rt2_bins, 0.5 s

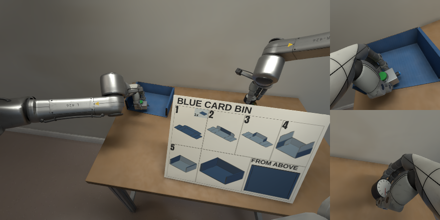R 594 -489 923, 0 -1 -100, 62 -79 1, 42, tips 13 19 134, 25 77 136, 6 77 136, -11 72 131. L 667 20 886, -5 -23 -97, -99 16 1, 26, tips 15 -30 134, 25 -72 135, 6 -72 136, -11 -71 132. Base. Head -9 47. Camera 135 -14 1406, 67 -10 -73, -15 -99 0

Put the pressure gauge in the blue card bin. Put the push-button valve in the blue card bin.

0 145 222 137 129 129 168 189 128 130 127 128 127 128 128 128 127 128 128 128 167 120 121 128 128 65 228 128 128 128 128 128 128 128 128 128 128 128 128 128 128 128 128 128
